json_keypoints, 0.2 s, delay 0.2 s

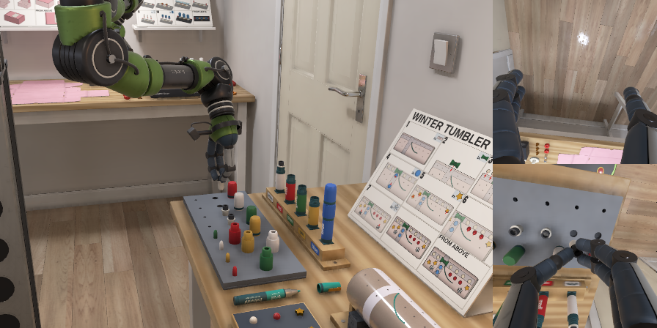R 389 -78 83, -1 9 -100, -14 99 9, 2, tips 0 -10 144, 12 10 146, -12 10 146. L 253 741 238, 0 0 -100, -100 0 0, 126, tips 0 75 145, 12 -74 147, -12 -74 147. Base. Camera 22 -1178 519, 34 88 -33, 93 -36 2
{"right": {"points": [390.4, -88.2, 202.8, 390.7, -88.6, 82.3, 387.6, -66.6, 84.3], "thumb": [0.0, -9.6, 143.8], "index": [11.5, 9.8, 146.1], "middle": [-11.5, 9.6, 146.2]}, "left": {"points": [253.4, 741.3, 358.1, 180.1, 741.0, 238.3, 326.2, 741.0, 238.0], "thumb": [0.0, 75.2, 145.4], "index": [11.5, -74.1, 146.5], "middle": [-11.5, -74.1, 146.5]}, "base": [0.0, 0.0, 0.000]}

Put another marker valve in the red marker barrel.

{"right": {"points": [427.2, -108.4, 245.7, 426.5, -103.5, 125.4, 423.5, -83.9, 127.8], "thumb": [0.0, -3.7, 140.8], "index": [11.5, 3.4, 143.3], "middle": [-11.5, 4.1, 143.0]}, "left": {"points": [253.4, 741.2, 358.1, 180.1, 741.1, 238.3, 326.2, 741.1, 238.0]}, "base": [0.0, 0.1, 0.000]}
